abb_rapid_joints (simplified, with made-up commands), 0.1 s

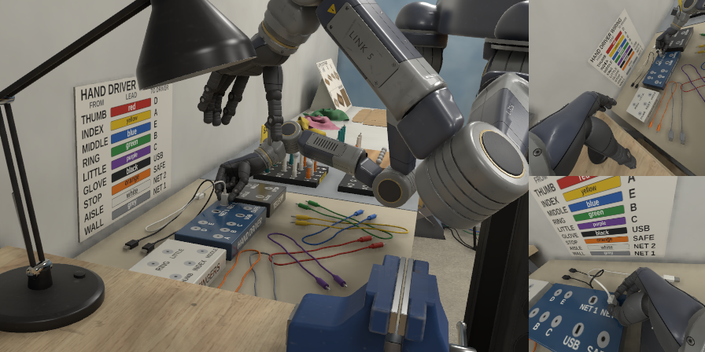R joints 90 10 -51 93 57 -70 -1, 465 -331 59, 29 68 -68, 91 -42 -3, 4, tips 17 35 124, 16 61 125, 7 45 63, -10 43 56, -22 42 51. L joints 47 78 -49 99 85 -93 -9, 480 168 339, 5 2 -100, -59 81 -2, 96, tips 15 12 123, 21 -106 124, 4 -106 125, -13 -107 122, -28 -104 102. Torso joints 600. Base. Camera 578 980 500, -15 -95 -28, -99 14 6
T_ROB_R: MoveAbsJ [90.2,10.4,-50.7,92.8,57.2,-70.4,-1.3], v10, fine, tool0;
T_ROB_R: g_MoveTo 3.5;
T_ROB_R: Set_thumb [16.8,34.6,123.8];
T_ROB_R: Set_index [15.7,61.2,125.1];
T_ROB_R: Set_middle [6.5,45.1,63.0];
T_ROB_R: Set_ring [-10.0,43.4,55.7];
T_ROB_R: Set_little [-22.3,41.7,50.9];
T_ROB_L: MoveAbsJ [47.5,77.8,-49.5,99.1,85.5,-93.3,-9.4], v10, fine, tool0;
T_ROB_L: g_MoveTo 96.0;
T_ROB_L: Set_thumb [15.1,12.0,123.1];
T_ROB_L: Set_index [21.1,-105.7,124.2];
T_ROB_L: Set_middle [4.0,-106.2,125.3];
T_ROB_L: Set_ring [-12.5,-106.9,121.5];
T_ROB_L: Set_little [-28.1,-104.4,102.2];
Set_torso [600.2];
Set_base [0.0,0.0,0.0];

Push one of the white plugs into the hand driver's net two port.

T_ROB_R: MoveAbsJ [90.2,10.4,-50.7,92.7,57.3,-70.3,-1.4], v10, fine, tool0;
T_ROB_R: g_MoveTo 7.0;
T_ROB_R: Set_thumb [16.7,31.2,123.8];
T_ROB_R: Set_index [14.8,63.5,125.2];
T_ROB_R: Set_middle [6.5,45.2,63.3];
T_ROB_R: Set_ring [-10.2,42.7,56.2];
T_ROB_R: Set_little [-22.0,41.7,51.0];
T_ROB_L: MoveAbsJ [47.5,77.8,-49.5,99.1,85.4,-93.3,-9.4], v10, fine, tool0;
Set_base [-0.2,0.0,0.0];
